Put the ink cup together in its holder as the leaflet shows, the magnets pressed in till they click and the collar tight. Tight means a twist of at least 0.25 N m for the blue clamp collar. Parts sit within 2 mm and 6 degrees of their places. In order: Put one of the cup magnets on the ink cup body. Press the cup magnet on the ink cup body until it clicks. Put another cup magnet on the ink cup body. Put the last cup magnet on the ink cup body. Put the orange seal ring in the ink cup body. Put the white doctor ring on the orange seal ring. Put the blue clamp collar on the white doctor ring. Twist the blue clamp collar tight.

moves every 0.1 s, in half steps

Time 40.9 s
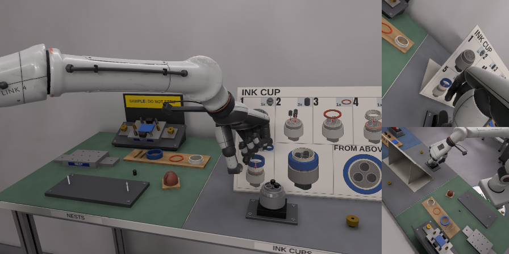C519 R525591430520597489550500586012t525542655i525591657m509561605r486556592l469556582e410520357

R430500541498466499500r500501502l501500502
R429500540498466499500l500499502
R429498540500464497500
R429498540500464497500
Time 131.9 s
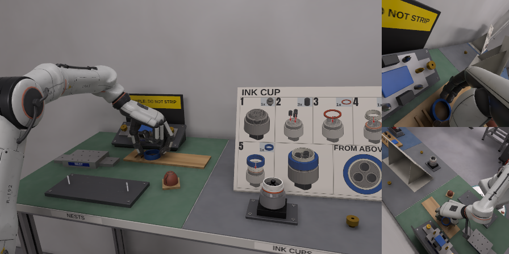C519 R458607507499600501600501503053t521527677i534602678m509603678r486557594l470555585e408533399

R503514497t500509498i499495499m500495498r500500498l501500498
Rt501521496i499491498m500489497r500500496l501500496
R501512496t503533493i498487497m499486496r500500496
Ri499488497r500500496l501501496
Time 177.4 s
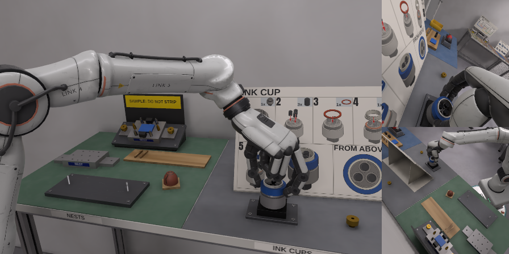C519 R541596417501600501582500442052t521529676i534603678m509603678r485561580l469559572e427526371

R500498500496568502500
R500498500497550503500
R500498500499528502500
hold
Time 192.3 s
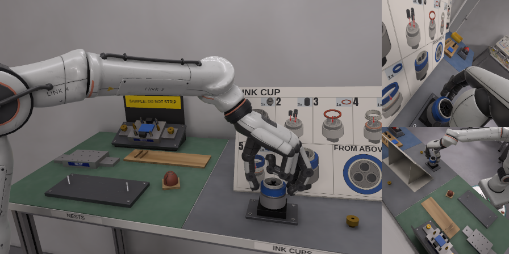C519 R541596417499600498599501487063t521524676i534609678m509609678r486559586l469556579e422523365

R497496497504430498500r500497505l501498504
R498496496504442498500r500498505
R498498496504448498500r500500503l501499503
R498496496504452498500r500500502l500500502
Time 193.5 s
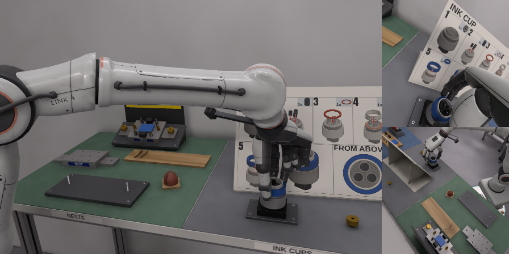C519 R541596417501600499554500584063t521524676i534609678m509609678r486557594l470555584e428524359

R498498499500438503500
R500498497500434503500
R500500497502430504500
R500502497502428504500
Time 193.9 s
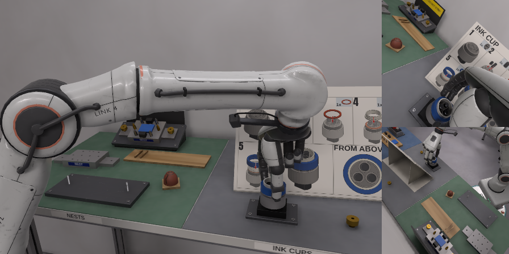C519 R541595417502600500507500600063t521524676i534609678m509609678r486557594l470555584e442530361

R500500497499432504500
R498500499499444504500
R497500500499460504500
R497500500499478504500
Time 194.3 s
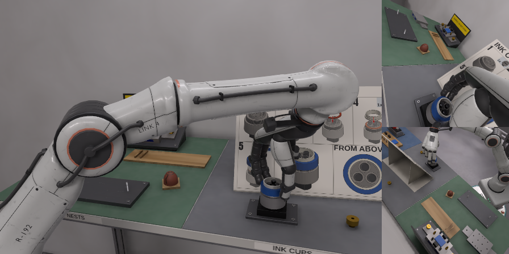C519 R541595417501600501464500593063t521524676i534609678m509609678r486557594l470555584e456540364

hold
hold
hold
Rt500502500i500498500m500498500
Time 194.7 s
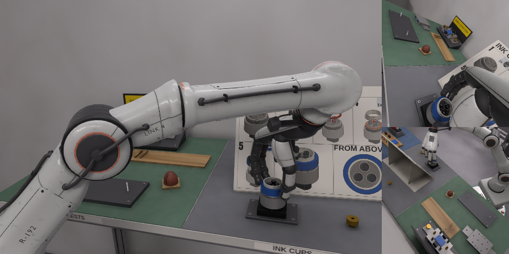C519 R541596417500600500463500593063t521524676i534609678m509608678r486557594l470555584e459542365

R498498499500504500500t500505500i500495500m500495500
R498498499500508500500i500495500m500495500
R497498497500514500500t500504500i500495500m500495500
R496498499501532498500t500504499i499497499m500497499
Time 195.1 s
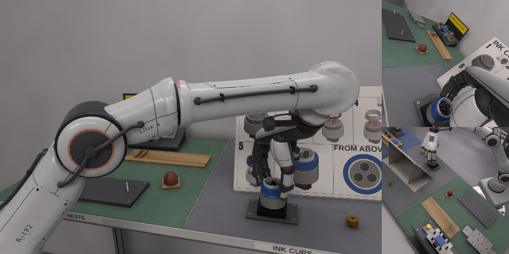C519 R541596417499600500471500596055t521528676i534604678m509604678r486557594l470555584e457541364

R497498500500548497500t502516498i499493499m500492498r500501497l501501497
R498496499500564497500t503527494i498488497m499488496r500500496l501501496
R497496500501572498500t503528494i498487498m499487496r500500496
R497496500503574497500i498486497m499486496r500500496l501501496
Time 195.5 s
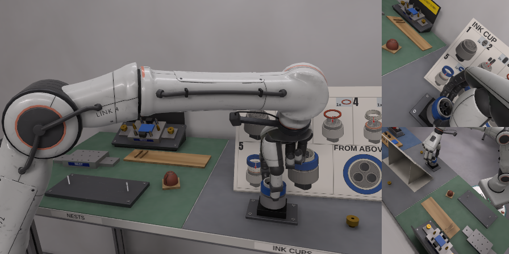C519 R541596417498600500519501598052t521530676i533603678m508603678r486557589l470556580e443531361

R497496500501574496500t502525495i499487498r500500496
R497496500501568496500t502523495i499488498m500488497r500501496l500501497
R497496500501564496500t502522495i499489498m500489497r500501496l500501497
R497496500499558494500t502520496i499490498r499501496l500501497
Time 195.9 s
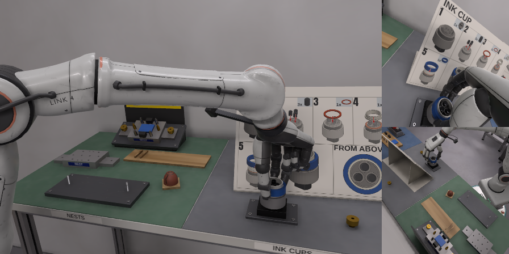C519 R541596417498600500560501580052t521530676i534602678m509603678r486558585l470558576e427524359

R497496500498554496500t501519496i499491498m500490497r499501496l500501497
R499496502500552497500t501518497m500491498l500501497
R499498502500550497500t501517497r500502498l500501498
R497498500500546497500i499492499
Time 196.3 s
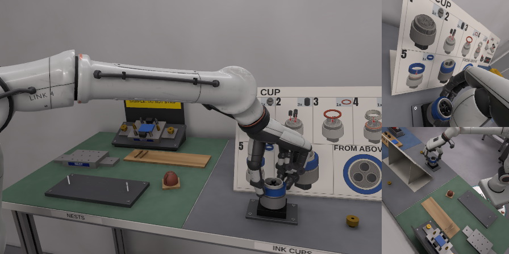C519 R541596417499600501589501546052t521529676i534602678m509603678r486559580l469559573e420522359

R498498499498548499500t502517497r500502499
R500498500498550499500
R499498502498552499500t502516497
R499498502498558499500m500492498
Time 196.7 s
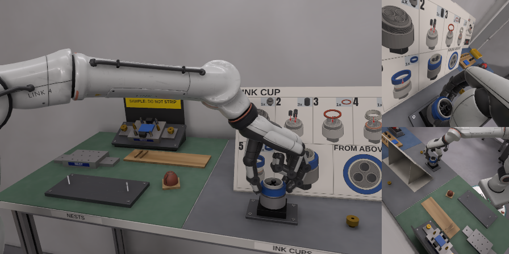C519 R541596417499600501600501509052t521529676i534603678m509603678r486561580l469560572e418521361

R500498500497568497500t502515498i499493499
R500498500497580500500
R502498501497590500500t502514498
R502498501497592500500
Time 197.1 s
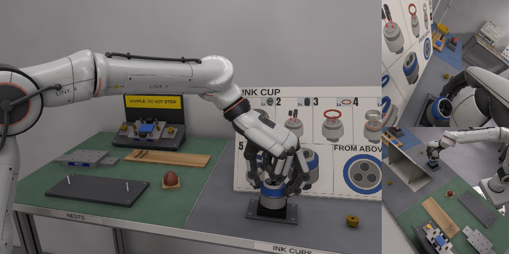C519 R541596417500600502586501450052t521529677i534603678m509603678r486561580l469560572e424524368

R500498500497586500500t502513498i499494499m499493498
R500498500496570502500
R500498500496548502500
R500498500499526502500t502512498
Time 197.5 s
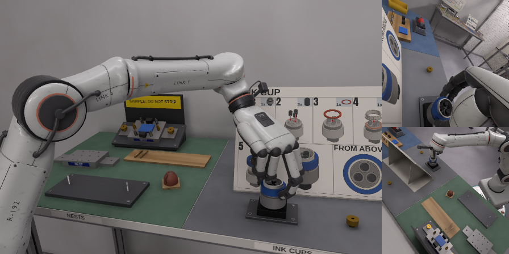C519 R542596417501600501555500416052t521529677i534603678m509603678r486561580l469560572e436531379

R498498499499510502500
hold
hold
R498498499500498500500t501510498i499495499m500495498
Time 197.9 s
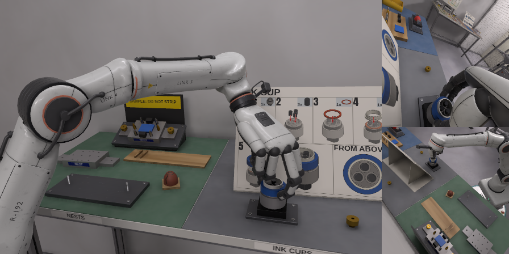C519 R542596417500600500553500415053t521529677i534603678m508603678r486561580l469560572e437532380

Rt500504500i500498500m500498500
R498498499500494500500t500499500i500501500m500501500
R500498500500488500500t500499500i500501500m500501500
R498498499500476500500t500499500i500502500m500502500
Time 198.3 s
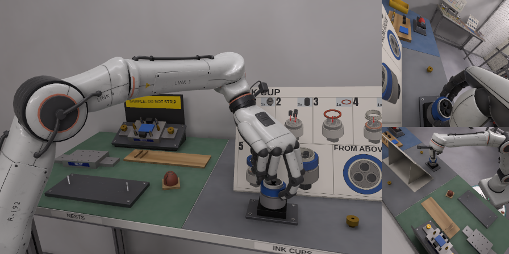C519 R542596417500600500557500418056t521527677i534604678m508605678r486561580l469560572e436531379

R498498499498460499500t500498500i500502500m500502500
R497498497498438499500t500496500i500505500m500504500r500499501l500499501
R497498497500422500500r500499502l501497504
R497496497503414500500t500499500i500502500r500498509l501496506
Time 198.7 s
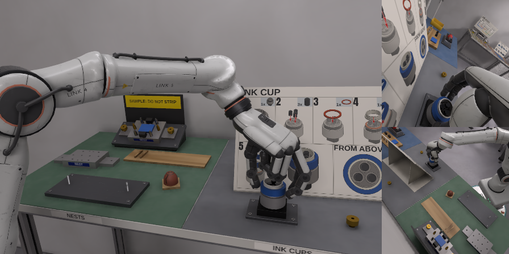C519 R542597417499600498590501457064t521524677i534609678m509609678r486559582l469557575e427525371

R496496499504412498500r500500507l501498507
R497496497503422497500r500499504
R497494497503432497500r500500503l501500502
R497496497504442498500l500500503
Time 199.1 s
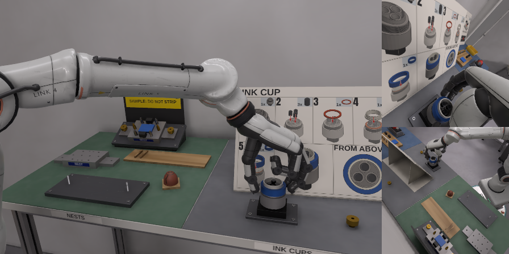C519 R541596418499600498599501512064t521524677i534609678m509609678r486558589l470556581e419522362

R498496496504448498500r500500503
R499496494504452498500r499500503l500500503
R500496497503456500500r500499502l501500502
R500498497503458500500r500499502
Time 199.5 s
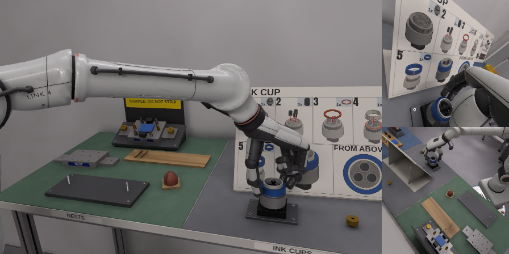C519 R541596417500600499588500547064t521524677i534609678m509609678r486558593l470556585e418521359

R498500499502456501500
R500498497502454501500
R498498499502450501500
R500498497502448501500
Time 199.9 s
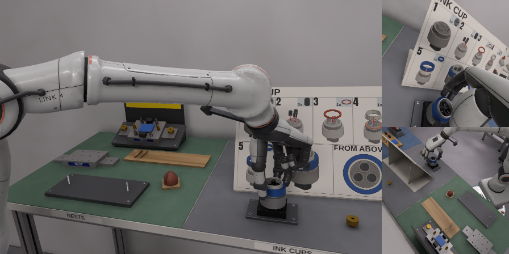C519 R541596417501600499570500572064t521524677i534609678m509609678r486557594l470556585e423523359

R500498497502446501500
R500500497503442503500
R498500499502436504500
R498500499500434503500
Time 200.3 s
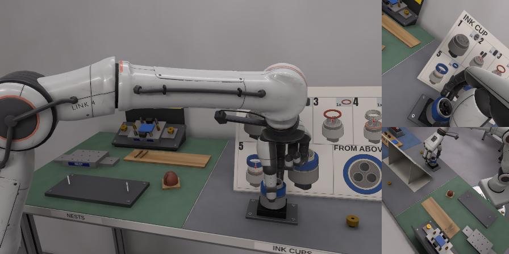C519 R541596417501600499526500597064t521524677i534609678m509609678r486557594l470556585e435527360

R498500499500432503500
R500500497500428503500
R500500497499430504500
R498500499499444504500
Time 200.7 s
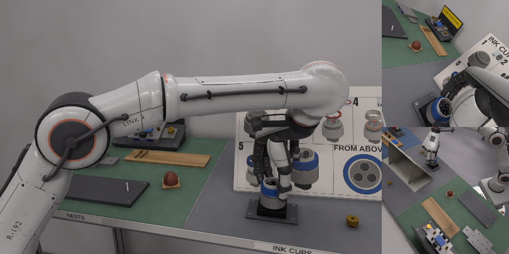C519 R541596417502600500475500597064t521524677i534609678m509609678r486557594l470556585e451536363

R498500499499462504500
R498498499499480504500
hold
hold
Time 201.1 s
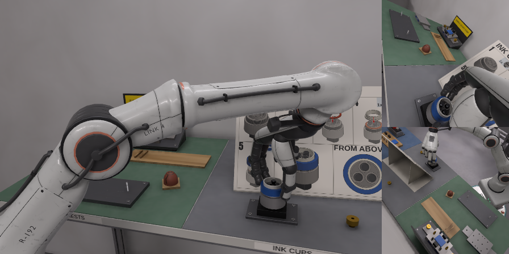C519 R541596417500600500462500593064t521524677i534609678m509609678r486557594l470556585e458542365

hold
R496498499500502500500t500503500i500496500m500496500
R496498499500504500500t500505500i500494500m500494500
R498498499500508500500t500505500i500494500m500494500
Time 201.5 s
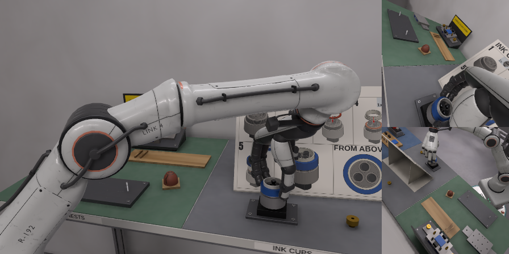C519 R541596417500600500465500594056t521527677i534604679m508605678r486557594l470556585e458542365

R498498499500514500500t500505500i500495500m500495500
R498498499501530498500i500497499m500497499
R498498499501548498500t501512498i499493499m500493498r500500497l500500497
R498498499501564498500t502520496i498490498m500490497r500500496l501500496
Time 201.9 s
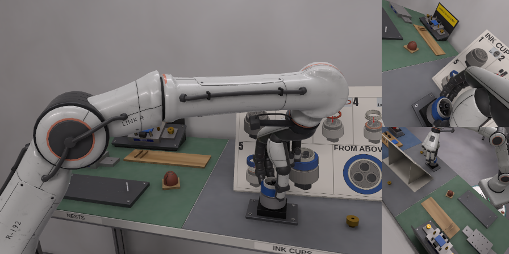C519 R541596417499600500491500600052t521529677i534602678m509603678r486557592l470556583e451536363

R497498500501574498500t502519496m500491497r500500496
R496498499501576496500t501516497i499491498m500492497r500500496l501501496
R497498500501572496500t501514497i499492498m500493498r500500496
R497496500501566496500t501513497m500494498r500501496l501501497
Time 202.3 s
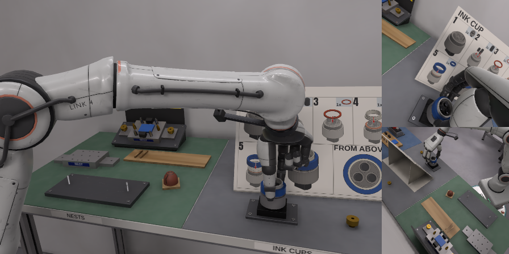C519 R541596417498600500545501589051t521529676i534602678m509603678r486557586l470557578e434526360

R497496500501564496500t502513498i499493499r500501496l500501497
R497496500499560494500m500493498r499501496l500501497
R497496500498554496500t503515498i499492499r499501496l500501497
R500496500500552497500l500501497
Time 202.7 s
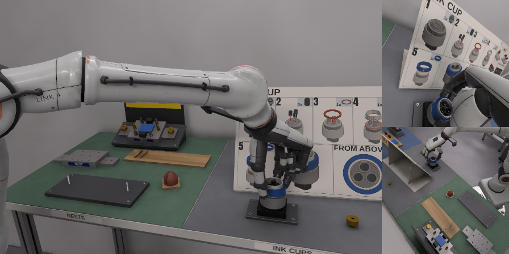C519 R541596417499600500576501566052t519530676i535602678m509604678r486558582l470558575e422522359

R500496500500548497500t505514498r500502498
R498498499500548497500i498494499r500502498l500501498
R498498499498550499500t506513498l500501499
R498498499498552499500t507512498m499493498r499502499
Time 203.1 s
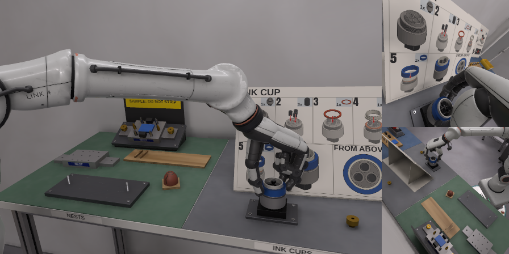C519 R541596417499600501595501530052t517529676i535602678m509604678r486560579l469560572e418521360

R498498499500486500500
Rt509512498
hold
Rt502512498m500495499
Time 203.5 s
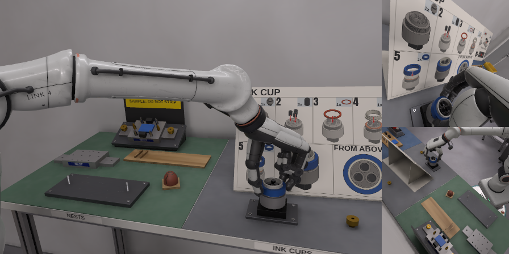C519 R541596417499600500591500540052t524529676i534603678m508602677r485561579l469560572e418521359

hold
R497498500501502498500t500518497i499490498m501493499r500500501l501499501
R497498503501504498500t501529493i498485496m500488496
R497496503498504499500t501531492i498484496m500487496
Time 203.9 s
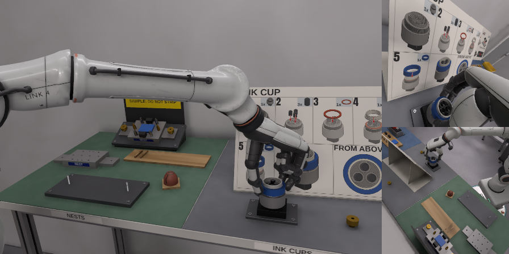C519 R541596417500600501592500538051t522529676i534602678m508602677r486561580l469559573e418521359

R499496502498506499500t502532492i498483496m500485496r500500499
R499496502500506500500l500501499
R497496500500506500500t504532492
R498496499500506500500
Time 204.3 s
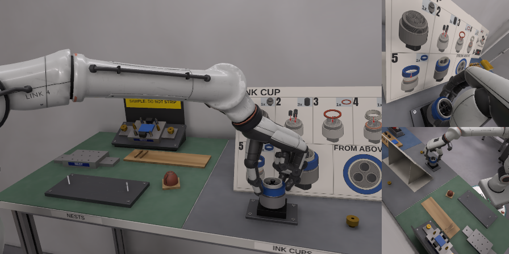C519 R541596418500600500594500535051t521529676i534601678m508602678r486561580l468560572e418521359

R498496499501506498500
R500498500501506498500
R499498502500512500500t505531493m500486496
R499498502500516500500
